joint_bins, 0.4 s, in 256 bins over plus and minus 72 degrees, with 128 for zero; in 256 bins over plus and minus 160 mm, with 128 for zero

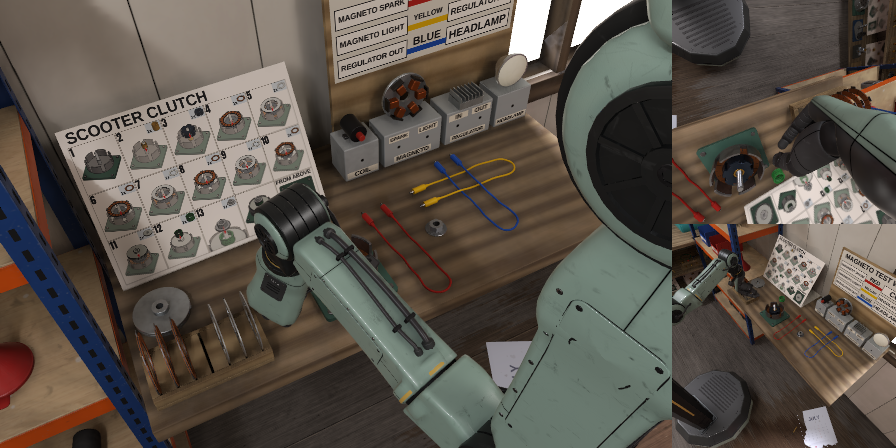R joints 0 -2 110 -3 -87 -110, 528 -55 130, 47 -61 -64, -3 72 -70, 1, tips 19 42 149, 21 70 150, 8 53 90, -14 49 79. Torso joints 833. Camera 29 248 856, 56 -41 -72, -64 -76 -6

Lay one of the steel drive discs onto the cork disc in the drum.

133 131 131 150 123 141 2 128 128 128 128 128 128 128 128 128 128 128 128 128
